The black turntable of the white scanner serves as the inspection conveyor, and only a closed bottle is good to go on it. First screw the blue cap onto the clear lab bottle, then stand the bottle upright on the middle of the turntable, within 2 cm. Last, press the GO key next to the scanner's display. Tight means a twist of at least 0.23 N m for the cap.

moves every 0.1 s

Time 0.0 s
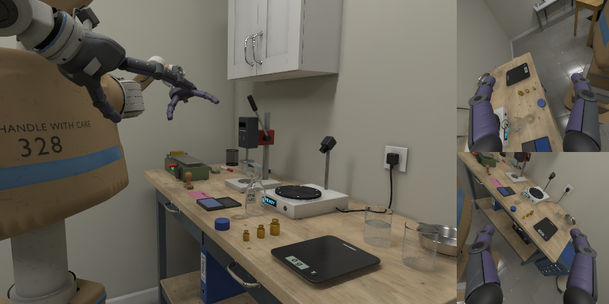C509 R468500379546545577588464469126t500426646i500574647e433492278 L473504489539547420409533475126t500575646i500426647e398502535

R498499499 L498498499
R498497499 L498497499
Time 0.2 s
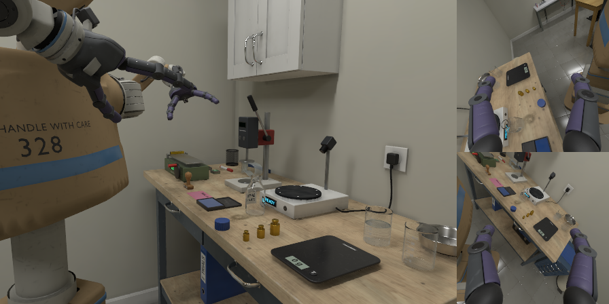C509 R468500379545546577588464469126t500426646i500574647e433492278 L473503489539547420409533475126t500575646i500426647e398502535

R498492499e501495501 L498492499e497491499
R498485499e502489502 L498485499e496482499
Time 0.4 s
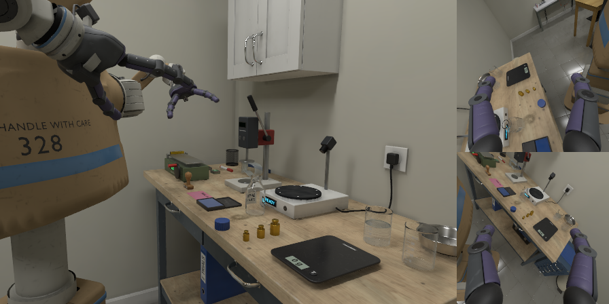C509 R468498379545546577588464469126t500426646i500574647e433491279 L473502489538547420409533475126t500575646i500426647e397501535

R498478499e502483502 L498478499e496476499
R498474499e502479503 L498474499e498475500
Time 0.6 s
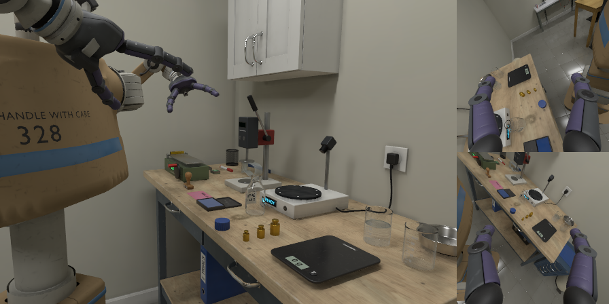C509 R467493379545545577588464469126t500426646i500574647e434487279 L473497489538547420409533475126t500575646i500426647e397495535

R499476499e502479502 L498475499e499477500
R499477500e502480501 L499477499e499477500
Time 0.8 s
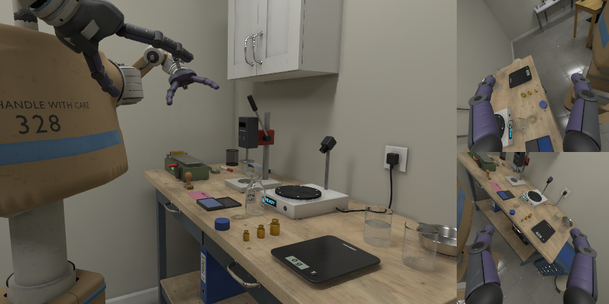C509 R468488379545546577588464469126t500426646i500574647e434482279 L473491489538547420409533475126t500575646i500426647e397490535

R498477500e501479501 L499476499e498476499
R498478499e501480501 L498477499e498477499
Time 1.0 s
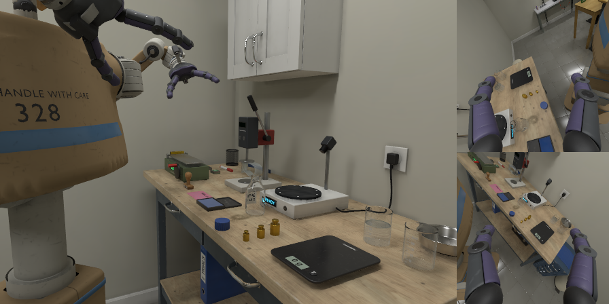C509 R468483380545546577588464469126t500426646i500574647e435478280 L473487489538547420409533475126t500575646i500426647e396485535

R498478499e501481501 L498478499e498478499
R498478499e501481501 L498479499e499479499
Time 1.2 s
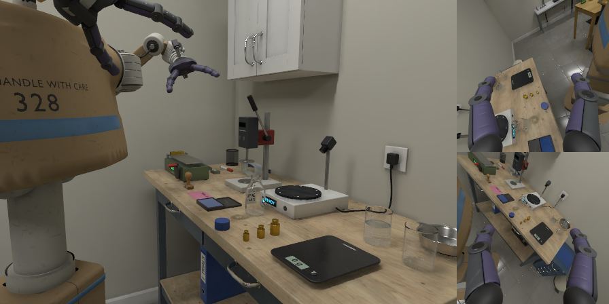C509 R468478380545545577588464469126t500426646i500574647e435474280 L473482489538547420409533475126t500575646i500426647e396480534

R498479499e500480500 L498478500e499479500
R498481499e500483500 L498480499e498480499
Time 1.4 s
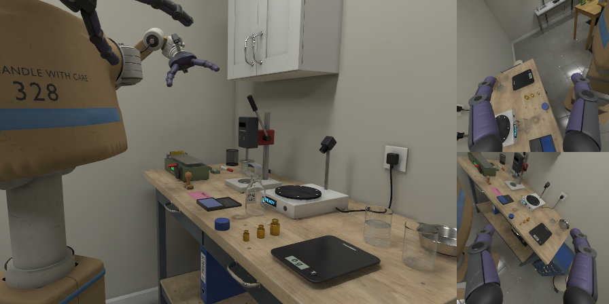C509 R468474380545545577588464469126t500426646i500574647e435469280 L473478489539547420409533475126t500575646i500426647e396476534

R498482499e501484500 L498482499e498481499
R498479499e501482501 L498479499e499479499
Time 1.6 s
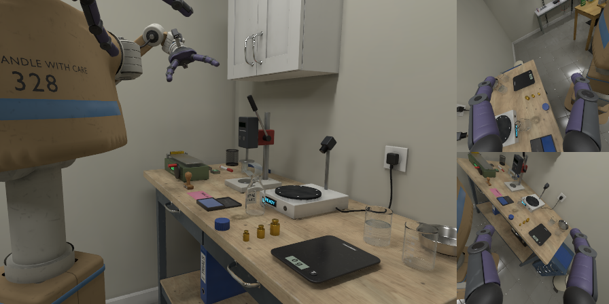C509 R468470380545546577588464469126t500426646i500574647e435466280 L473474489539547420409533475126t500575646i500426647e395472534

R498479499e501481501 L498479499e498479499
R498483499e500485500 L498483499e498481499
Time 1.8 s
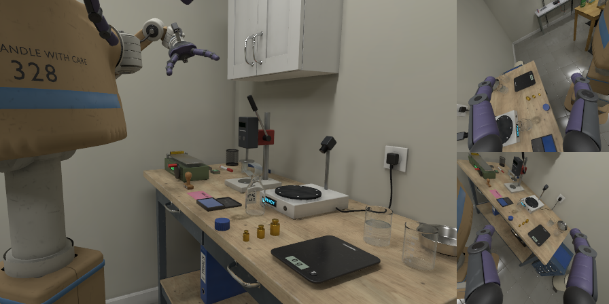C509 R468466380545546577588464469126t500426646i500574647e435462280 L473470489538547420409533475126t500575646i500426647e395467534

R498489499e500490500 L498489499e497485498
L498494499e497491499
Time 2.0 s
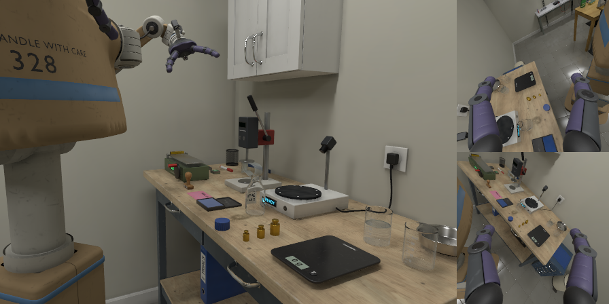C509 R468464380546545577588464469126t500426646i500574647e435459280 L473469489539547420409533475126t500575646i500426647e394463534

hold
hold
hold
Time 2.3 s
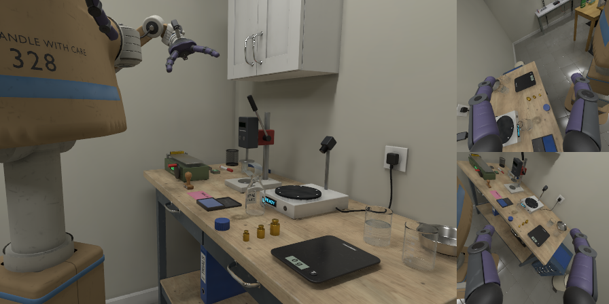C509 R468465379545546577588464469126t500426646i500574647e435459280 L473469489539547420409533475126t500575646i500426647e394463534

hold
hold
L500499499
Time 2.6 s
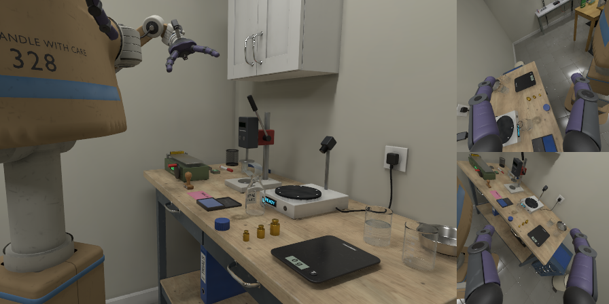C509 R468465380545546577588464469126t500426646i500574647e435459280 L473469489539547420409533475126t500575646i500426647e394463534

L505500498502501499500
L510501497503501499500e506489503
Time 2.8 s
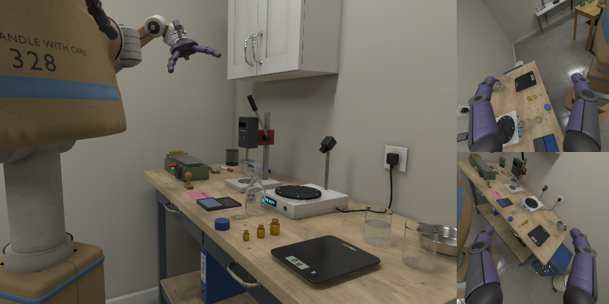C509 R467465380546546577588464469126t500426646i500574647e435459280 L475469489538548421409534477126t500575646i500426647e395462534

L516502496504501499500e510484503
L521505495505502499500e515481505
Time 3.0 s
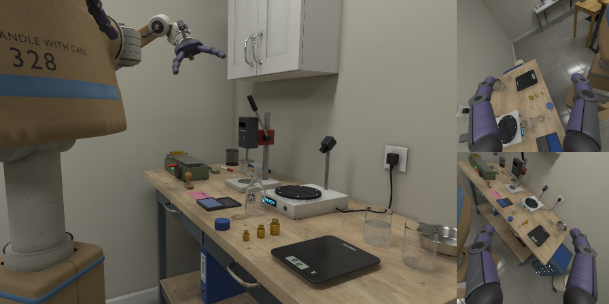C509 R468465380546546577588464469126t500426646i500574647e435459280 L479470488537550422409535479126t500575646i500426647e397459535

L526507493505502499500e520480506
L531510490505502499500e524477506
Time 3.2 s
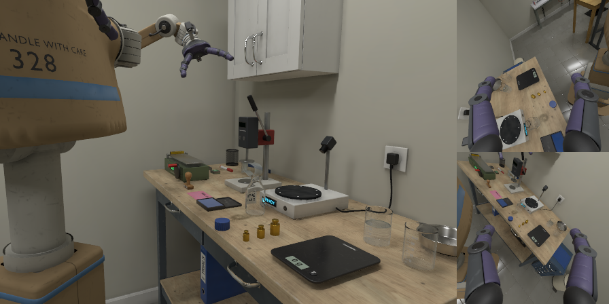C509 R468465380546546577588464469126t500426646i500574647e435459280 L486472487536553423408535482126t500575646i500426647e401454537

L534514487504502498500e529477504
L536520483503502498500e532480505
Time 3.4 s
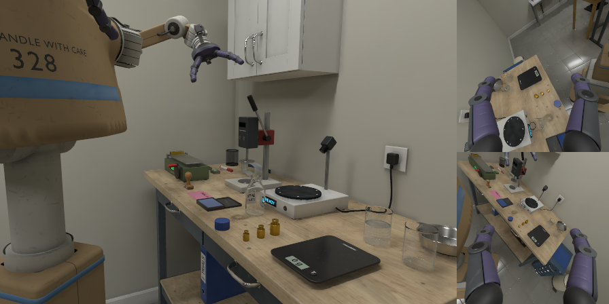C509 R468465380546546576588464469126t500426646i500574647e435459280 L493476484534555424408537485126t500575646i500426647e408449538

L538526479501502498500e538482504
L538531477e542488503
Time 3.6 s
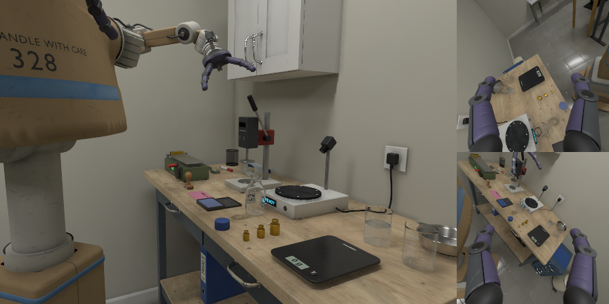C509 R468465379546546576588464469126t500426646i500574647e435459280 L502482480533555423408537487126t500575646i500426647e416445539

L536537476498499500500e544494502
L532544474496497501500e545499500
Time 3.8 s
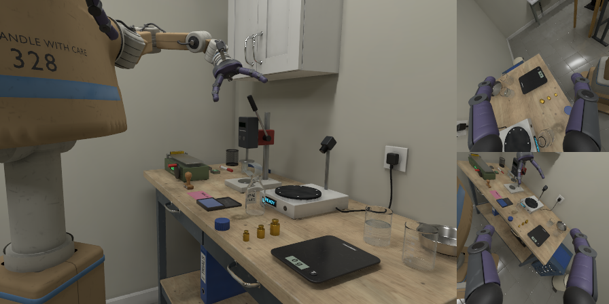C509 R468465379546546576588464469126t500426646i500574647e435459280 L510491475532554422408536486126t500575646i500426647e426444539

L527549475494494501500e543505498
L521553477493492502500e540512498
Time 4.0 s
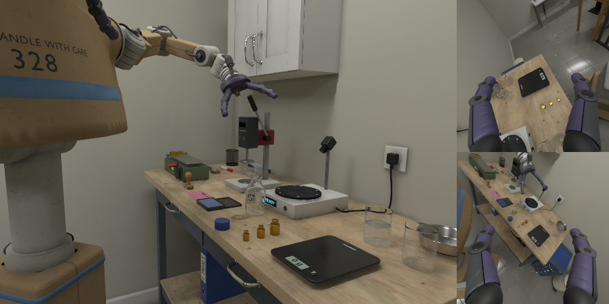C509 R468465379546546576588464469126t500426646i500574647e435459280 L516503469535551421408534481126t500575646i500426647e435445539

L515557481492489504500e538520497
L508560485492486505500e533527497
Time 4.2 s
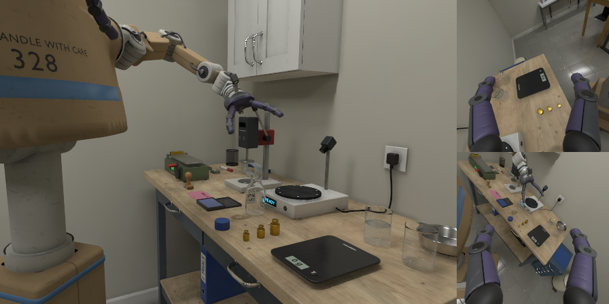C509 R468465379546546576588464469126t500426646i500574647e435459280 L519515466539547421408529472126t500575646i500426647e444449539

L500562491493483506500e526533497
L493563498494481507500e519536497
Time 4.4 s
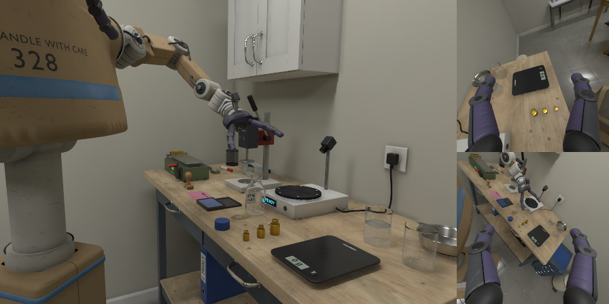C509 R468465379546546577588464469126t500426646i500574647e435459280 L519529464546545424411522459126t500575646i500426647e449455538

L485564505495480509500e512538497
L479560512496479510500
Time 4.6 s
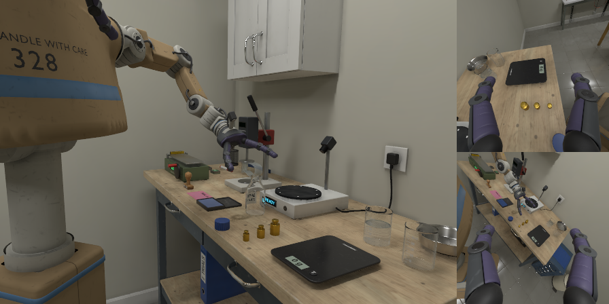C509 R468465379545546577588464469126t500426646i500574647e435459280 L517542466553546429417515447126t500575646i500426647e452463538

L474557517498478510500
L468553520500478510500
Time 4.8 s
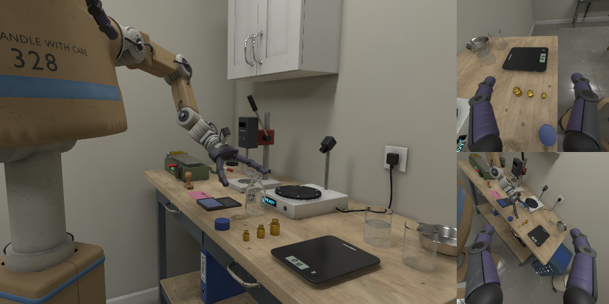C509 R468465380545546577588464469126t500426646i500574647e435459280 L511554470560549437425508434126t500575646i500426647e452470537

L465547523501479509500
L464541524502480509500e485526500
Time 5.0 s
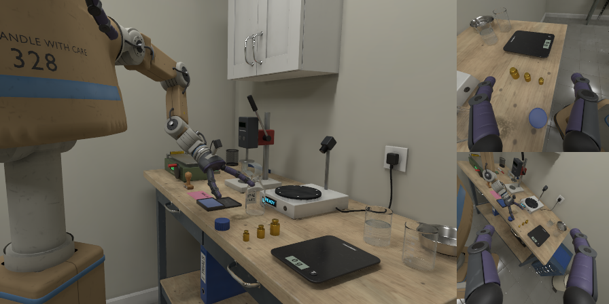C509 R468465379545546577588464469126t500426646i500574647e435459280 L504564475565554447435503424126t500575646i500426647e450476537

L464534524502483508500
L467526522503485507500
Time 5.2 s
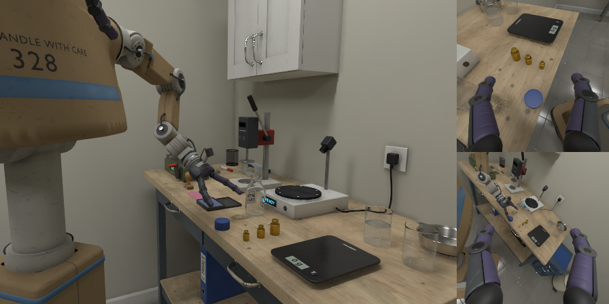C509 R467465379545546577588464469126t500426646i500574647e435459280 L497571481567559455444501417126t500575646i500426647e447481537

L472519518503488506500
L477514513502491505500
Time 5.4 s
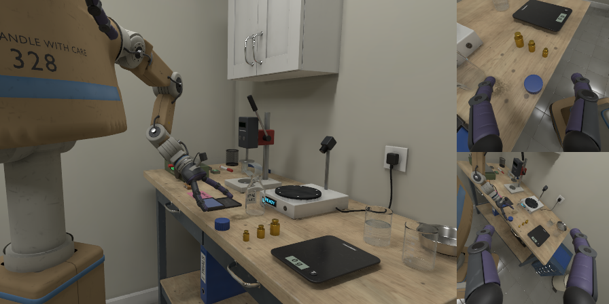C509 R467465380545546577588464469126t500426646i500574647e435459280 L491575484568562462451500413126t500575646i500426647e444483537

L486508508502494503500
L493503504
